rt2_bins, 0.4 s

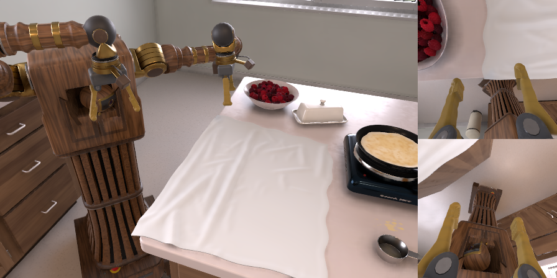R 362 42 1096, 0 0 -100, 0 -100 0, 100. L 278 443 1019, 9 11 -99, 82 -57 0, 100. Camera 1116 -41 1514, -73 35 -58, 43 90 1

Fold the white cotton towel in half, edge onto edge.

0 128 128 128 128 128 128 0 127 129 113 121 131 128 92
